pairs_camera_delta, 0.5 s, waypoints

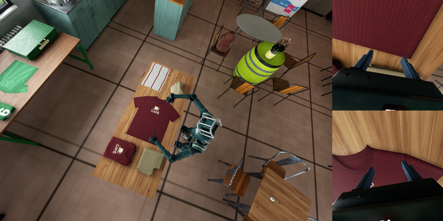R 44 -120 2050, -15 32 93, 94 35 3, 77. L -171 409 1820, -15 34 93, 95 32 4, 78. Base. Camera 2724, 15 -34 -93

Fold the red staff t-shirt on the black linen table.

R: position x=-3 y=+2 z=+8 rotation rx=-1.1 ry=+0.8 rz=+1.9 | L: position x=-1 y=+2 z=+8 rotation rx=-0.6 ry=+1.2 rz=+3.3 grip=-2 | base forward=+0 left=+0 turn_left=+0.0
